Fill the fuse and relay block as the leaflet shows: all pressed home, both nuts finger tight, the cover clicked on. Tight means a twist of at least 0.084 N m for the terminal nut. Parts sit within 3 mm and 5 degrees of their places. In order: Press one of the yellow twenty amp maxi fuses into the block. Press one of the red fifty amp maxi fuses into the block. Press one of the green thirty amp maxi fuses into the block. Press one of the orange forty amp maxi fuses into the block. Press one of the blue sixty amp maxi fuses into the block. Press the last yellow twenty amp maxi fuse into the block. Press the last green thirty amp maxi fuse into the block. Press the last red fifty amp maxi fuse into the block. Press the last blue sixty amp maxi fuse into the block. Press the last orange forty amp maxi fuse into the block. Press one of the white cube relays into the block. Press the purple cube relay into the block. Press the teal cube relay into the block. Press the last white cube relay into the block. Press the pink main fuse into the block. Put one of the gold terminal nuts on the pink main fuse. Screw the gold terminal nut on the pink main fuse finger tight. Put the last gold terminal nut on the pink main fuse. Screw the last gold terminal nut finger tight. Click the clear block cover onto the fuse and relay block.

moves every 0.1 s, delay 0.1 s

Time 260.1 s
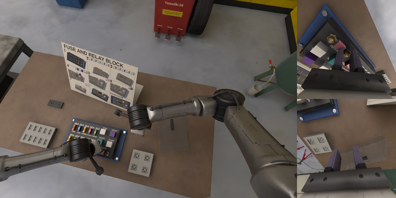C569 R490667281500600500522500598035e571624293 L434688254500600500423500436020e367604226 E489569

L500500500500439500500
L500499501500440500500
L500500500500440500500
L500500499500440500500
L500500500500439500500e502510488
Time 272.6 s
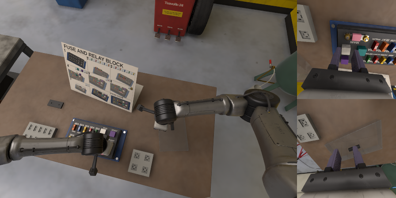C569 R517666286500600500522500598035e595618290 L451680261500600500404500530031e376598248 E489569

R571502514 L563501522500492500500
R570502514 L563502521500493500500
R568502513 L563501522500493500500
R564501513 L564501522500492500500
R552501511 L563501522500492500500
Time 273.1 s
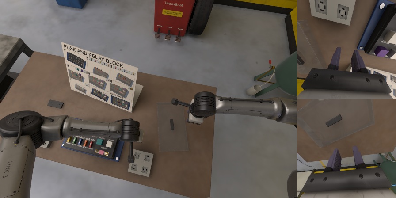C569 R556667294500600500522500598035e632599273 L488681273499600500401499515031e410612269 E489569

R535501507 L562502521500493499500
R518501504 L562501522501493499500
R507501501 L562501522501493500500
L559502521501493500500
R500500500 L554503519500494500500
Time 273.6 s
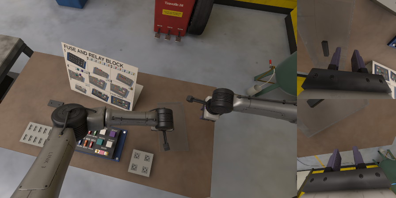C569 R566667296500600500522500598035e638594267 L520682284499600500400499501031e442617275 E489569

L540506514500495500500
L522511508
L507512504
hold
L499502501
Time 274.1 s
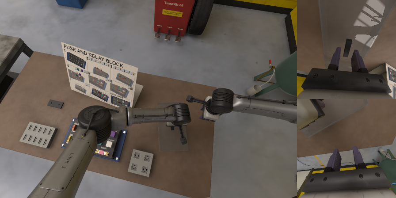C569 R566667296500600500522500598035e638594267 L532686288499600499400499497031e454618274 E489569

hold
hold
hold
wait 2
L499507499
L498514499501500499500
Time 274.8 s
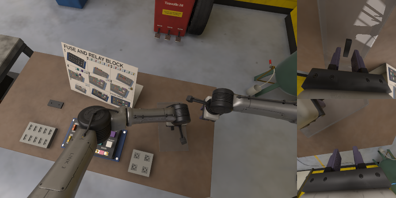C569 R566667296500600500522500598035e638594267 L531687289499600500400499497031e454619274 E489569

L498518499
L499516499
L500510500
hold
hold
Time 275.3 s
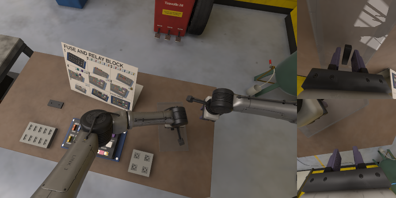C569 R566667296500600500522500598035e638594267 L531694288500600501400500497031e455622272 E489569

L500500500500499500468
hold
L500500500500500500500
hold
hold
hold
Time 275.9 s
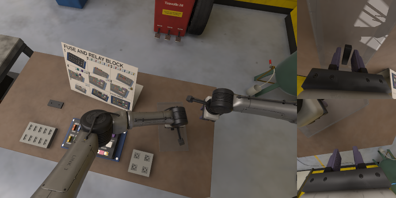C569 R566667296500600500522500598035e638594267 L531694288500600501400500497021e455622271 E489569

hold
hold
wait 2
L500492500
L500483500
L499469500500499500500
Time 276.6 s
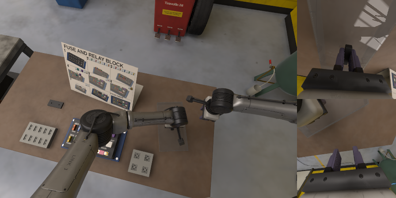C569 R566667296500600500522500598035e638594267 L531693288500600501400500497015e454621272 E489569

L494460499500497500500e486481513
L478460494500491500500
L460468488499484500500
L444482482499480500500
L436491480499479501500
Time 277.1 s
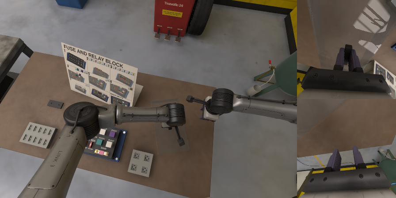C569 R566667296500600500522500598035e638594267 L520674285501600501402501480015e435615275 E489569

L433496479499479501500
L434496479500479500500
L434496479500479500500
L433496479499478501500
L433496479499478501500
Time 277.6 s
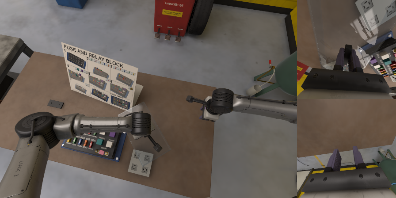C569 R566667296500600500522500598035e638594267 L486672274501600501416501445015e402615262 E489569

L433497478500479500500
L433496478500479500500
L434496479499479500500
L434496480499479501500
L434496479500479501500
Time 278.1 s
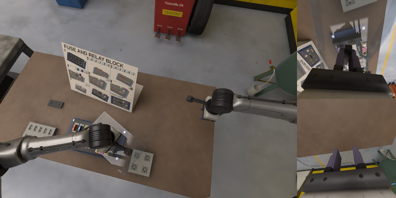C569 R566667296500600500522500598035e638594267 L451670263500600500443500418015e372606236 E489569

L434495479500479500500
L438495483500480500500
L455496503500484501500
L476498526500488501500
L498501539500494500500e507503524
